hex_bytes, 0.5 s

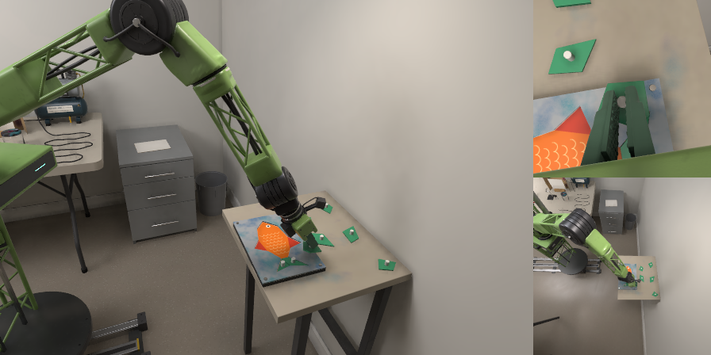R 173 641 753, 52 85 12, 40 -12 -91, 10. Base. Camera 695, 3 49 87, 100 -6 0

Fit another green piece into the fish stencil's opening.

715705753A988A94E2FF2800800800
